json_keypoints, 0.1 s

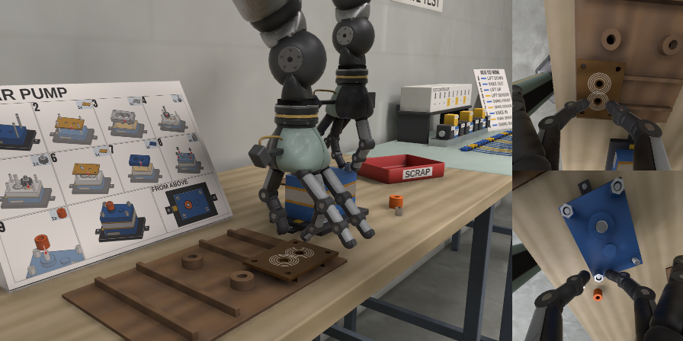R 415 -42 112, 0 0 -100, 95 -31 0, 22, tips 0 -20 145, 23 103 129, 0 19 147, -23 103 129. L 343 230 66, 0 0 -100, 100 -1 0, 23, tips 0 21 145, 23 -103 129, 0 -20 146, -23 -103 129. Base. Camera -32 737 287, 65 -73 -21, -75 -66 -1
{"right": {"points": [415.3, -41.7, 232.3, 395.5, -34.9, 112.3, 435.4, -48.1, 112.3], "thumb": [0.0, -20.3, 145.2], "index": [23.0, 103.1, 128.7], "middle": [0.0, 19.4, 147.0], "ring": [-23.0, 102.5, 129.2]}, "left": {"points": [342.8, 229.1, 186.1, 364.9, 229.4, 66.1, 321.5, 229.8, 66.0], "thumb": [0.0, 21.2, 144.6], "index": [23.0, -102.6, 129.0], "middle": [0.0, -20.0, 146.4], "ring": [-23.0, -103.1, 128.7]}, "base": [0.0, 0.0, 0.000]}

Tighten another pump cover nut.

{"right": {"points": [415.7, -41.6, 232.0, 399.6, -36.2, 112.1, 431.6, -46.8, 112.0], "thumb": [0.0, -13.3, 145.2], "index": [23.0, 104.1, 127.7], "middle": [0.0, 14.4, 147.0], "ring": [-23.0, 103.0, 128.7]}, "left": {"points": [342.8, 228.9, 186.1, 364.8, 229.2, 66.1, 321.6, 229.6, 66.0], "thumb": [0.0, 21.0, 144.5], "index": [23.0, -102.9, 128.6], "middle": [0.0, -20.1, 146.3], "ring": [-23.0, -103.6, 128.3]}, "base": [0.0, -0.1, 0.000]}
